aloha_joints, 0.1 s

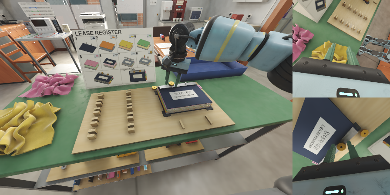R joints 139 28 -99 74 -77 92 -102, 618 -181 77, -1 0 -100, 53 85 0, 37. L joints 113 74 -40 95 119 -101 -37, 476 397 222, 21 -57 -79, -93 -36 1, 36. Torso joints 280. Base. Head -7 44. Camera 233 -9 364, 71 -8 -70, -11 -99 0
[1.969, 1.296, -0.693, 1.657, 2.069, -1.764, -0.643, 0.33, 2.434, 0.484, -1.721, 1.299, -1.344, 1.607, -1.781, 0.34, 0.280, 0.000, 0.000, 0.000, -0.114, 0.770]

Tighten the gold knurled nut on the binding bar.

[1.961, 1.299, -0.696, 1.660, 2.069, -1.758, -0.647, 0.33, 2.414, 0.483, -1.698, 1.295, -1.365, 1.618, -2.303, 0.34, 0.282, 0.000, 0.000, 0.000, -0.113, 0.770]
